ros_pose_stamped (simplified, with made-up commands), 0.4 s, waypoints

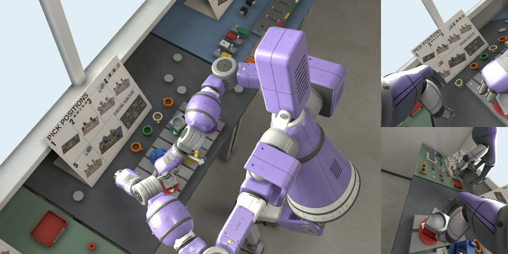R 377 269 96, 1 1 -100, 50 87 1, 44, tips 15 18 124, 23 76 125, 6 76 125, -10 43 56. L 439 390 183, 1 0 -100, -99 17 -1, 63, tips 15 -8 125, 23 -86 125, 7 -86 125, -10 -40 66. Base. Camera 32 742 1623, 22 -40 -89, -85 -52 2
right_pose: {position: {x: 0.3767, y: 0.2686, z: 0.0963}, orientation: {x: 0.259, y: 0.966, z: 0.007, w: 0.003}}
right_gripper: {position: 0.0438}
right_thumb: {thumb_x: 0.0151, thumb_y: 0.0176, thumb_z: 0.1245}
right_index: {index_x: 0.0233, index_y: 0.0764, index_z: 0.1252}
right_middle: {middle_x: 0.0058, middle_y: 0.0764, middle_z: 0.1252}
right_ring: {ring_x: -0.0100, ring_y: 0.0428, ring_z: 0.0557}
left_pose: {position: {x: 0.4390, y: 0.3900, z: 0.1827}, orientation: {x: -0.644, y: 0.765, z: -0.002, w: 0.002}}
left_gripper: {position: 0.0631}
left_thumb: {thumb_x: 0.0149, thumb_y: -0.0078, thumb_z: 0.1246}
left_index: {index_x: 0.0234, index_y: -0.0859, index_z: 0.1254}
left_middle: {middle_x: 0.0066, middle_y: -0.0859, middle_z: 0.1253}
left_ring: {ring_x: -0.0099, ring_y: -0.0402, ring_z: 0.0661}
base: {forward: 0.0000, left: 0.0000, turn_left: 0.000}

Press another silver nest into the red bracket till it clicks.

right_pose: {position: {x: 0.3767, y: 0.2686, z: 0.0919}, orientation: {x: 0.259, y: 0.966, z: 0.007, w: 0.003}}
right_gripper: {position: 0.0291}
right_thumb: {thumb_x: 0.0183, thumb_y: 0.0515, thumb_z: 0.1143}
right_index: {index_x: 0.0218, index_y: 0.0582, index_z: 0.1212}
right_middle: {middle_x: 0.0054, middle_y: 0.0593, middle_z: 0.1202}
right_ring: {ring_x: -0.0100, ring_y: 0.0428, ring_z: 0.0556}
left_pose: {position: {x: 0.4393, y: 0.3900, z: 0.1829}, orientation: {x: -0.644, y: 0.765, z: -0.002, w: 0.003}}
left_gripper: {position: 0.0632}
left_thumb: {thumb_x: 0.0149, thumb_y: -0.0081, thumb_z: 0.1246}
left_index: {index_x: 0.0234, index_y: -0.0857, index_z: 0.1254}
left_middle: {middle_x: 0.0065, middle_y: -0.0866, middle_z: 0.1253}
left_ring: {ring_x: -0.0099, ring_y: -0.0404, ring_z: 0.0656}
